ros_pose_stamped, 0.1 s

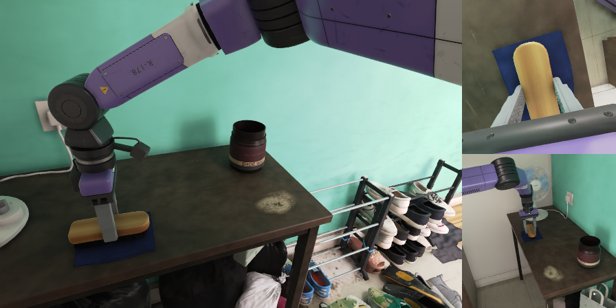R 872 -179 37, 0 -1 -100, -65 76 -1, 48. Camera 496 119 443, 33 -81 -48, -92 -40 4
pose: {position: {x: 0.8718, y: -0.1790, z: 0.0371}, orientation: {x: 0.345, y: -0.939, z: 0.003, w: 0.001}}
gripper: {position: 0.0483}

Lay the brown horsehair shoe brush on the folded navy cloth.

pose: {position: {x: 0.8718, y: -0.1784, z: 0.0327}, orientation: {x: 0.345, y: -0.938, z: 0.004, w: 0.001}}
gripper: {position: 0.0703}
